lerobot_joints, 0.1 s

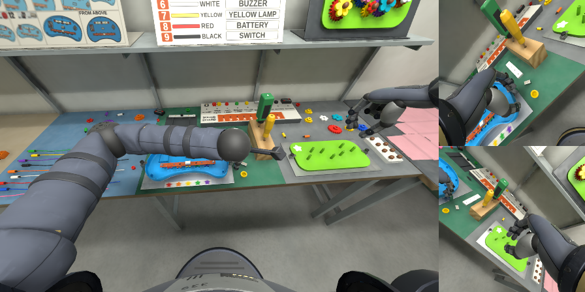R joints 119 91 -90 124 93 -79 21, 419 -361 267, 0 0 -100, 97 25 0, 17, tips 15 31 125, 23 63 125, 6 63 125, -10 40 66, -21 39 59. L joints 77 12 -85 116 43 -98 87, 438 -63 95, 0 1 -100, -98 19 1, 34, tips 15 -22 124, 24 -71 125, 6 -72 125, -10 -40 65, -21 -39 59. Torso joints 602. Base. Head 0 49. Camera 128 -1 530, 66 0 -75, 0 -100 0
{"right_j1.pos": 119.2, "right_j2.pos": 90.5, "right_j3.pos": -90.1, "right_j4.pos": 123.9, "right_j5.pos": 93.4, "right_j6.pos": -79.2, "right_j7.pos": 20.9, "right_grip.pos": 18, "right_thumb_x.pos": 15.2, "right_thumb_y.pos": 30.8, "right_thumb_z.pos": 124.8, "right_index_x.pos": 23.3, "right_index_y.pos": 62.9, "right_index_z.pos": 125.2, "right_middle_x.pos": 6.1, "right_middle_y.pos": 62.5, "right_middle_z.pos": 125.4, "right_ring_x.pos": -9.5, "right_ring_y.pos": 40.0, "right_ring_z.pos": 65.7, "right_little_x.pos": -21.0, "right_little_y.pos": 39.3, "right_little_z.pos": 59.4, "left_j1.pos": 77.5, "left_j2.pos": 12.0, "left_j3.pos": -84.7, "left_j4.pos": 116.4, "left_j5.pos": 43.1, "left_j6.pos": -97.9, "left_j7.pos": 87.0, "left_grip.pos": 36, "left_thumb_x.pos": 15.4, "left_thumb_y.pos": -22.0, "left_thumb_z.pos": 123.9, "left_index_x.pos": 23.6, "left_index_y.pos": -70.9, "left_index_z.pos": 125.3, "left_middle_x.pos": 6.4, "left_middle_y.pos": -71.6, "left_middle_z.pos": 124.9, "left_ring_x.pos": -10.1, "left_ring_y.pos": -40.2, "left_ring_z.pos": 65.1, "left_little_x.pos": -21.2, "left_little_y.pos": -39.1, "left_little_z.pos": 58.7, "t1.pos": 601.6, "forward.pos": 0.0, "left.pos": 0.0, "turn_left.pos": 0.0, "pan.pos": 0.0, "tilt.pos": 48.8}

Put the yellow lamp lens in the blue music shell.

{"right_j1.pos": 119.2, "right_j2.pos": 90.4, "right_j3.pos": -90.1, "right_j4.pos": 123.9, "right_j5.pos": 93.4, "right_j6.pos": -79.2, "right_j7.pos": 21.1, "right_grip.pos": 18, "right_thumb_x.pos": 15.1, "right_thumb_y.pos": 30.6, "right_thumb_z.pos": 124.8, "right_index_x.pos": 22.8, "right_index_y.pos": 62.5, "right_index_z.pos": 124.5, "right_middle_x.pos": 6.1, "right_middle_y.pos": 62.7, "right_middle_z.pos": 125.5, "right_ring_x.pos": -9.6, "right_ring_y.pos": 39.9, "right_ring_z.pos": 65.6, "right_little_x.pos": -20.8, "right_little_y.pos": 39.4, "right_little_z.pos": 59.1, "left_j1.pos": 74.4, "left_j2.pos": 8.1, "left_j3.pos": -88.0, "left_j4.pos": 112.3, "left_j5.pos": 38.5, "left_j6.pos": -96.0, "left_j7.pos": 88.5, "left_grip.pos": 35, "left_thumb_x.pos": 15.4, "left_thumb_y.pos": -22.3, "left_thumb_z.pos": 123.9, "left_index_x.pos": 23.6, "left_index_y.pos": -71.6, "left_index_z.pos": 125.0, "left_middle_x.pos": 6.4, "left_middle_y.pos": -71.4, "left_middle_z.pos": 124.9, "left_ring_x.pos": -10.6, "left_ring_y.pos": -40.2, "left_ring_z.pos": 64.6, "left_little_x.pos": -21.0, "left_little_y.pos": -39.1, "left_little_z.pos": 58.9, "t1.pos": 601.6, "forward.pos": 0.0, "left.pos": 0.0, "turn_left.pos": 0.0, "pan.pos": 0.1, "tilt.pos": 48.6}
